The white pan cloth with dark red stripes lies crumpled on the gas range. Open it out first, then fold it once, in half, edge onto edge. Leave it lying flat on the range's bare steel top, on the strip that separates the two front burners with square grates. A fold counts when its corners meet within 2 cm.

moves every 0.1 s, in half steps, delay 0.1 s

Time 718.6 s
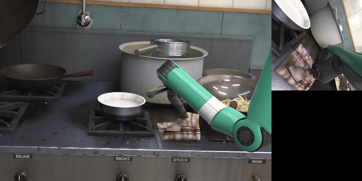C517 R558630623549586512493490599000t521548654i525567655m509554588

hold
R497504521491500500500
R496508544484500500500
R496508553480500498500
R497506551480500498500
R495508550479500500500
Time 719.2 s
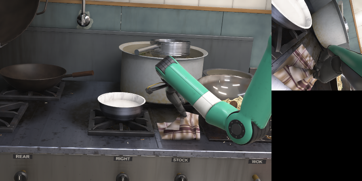C517 R558632631550587503493500600000t521548654i525567655m509554588

R496510548479500500500
R497514546481500501500
R497516546481500501500
R498516545481498501500
R497518542481498501500
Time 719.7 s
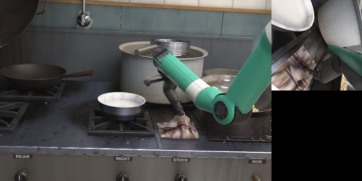C517 R557636643551585485494521598000t521548654i525567655m509554588

R497520537483500502500
R498522536483502502500
R498524531485502503500
R498526529486500504500
R499526527485500506500
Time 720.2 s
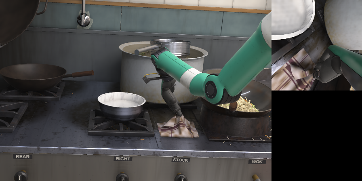C517 R556642653550581470494538592000t521548654i525567655m509554588

R498524524486500504500
R499514513492500502500
R501504503
hold
R500500500
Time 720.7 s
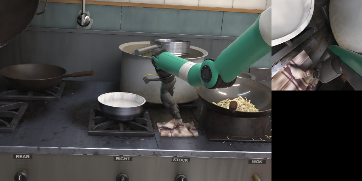C517 R556647657549578461493547588000t521548654i525567655m509554588

R499502502
R499508506
R499514511502500501500
R499516513504500500500
R499514513
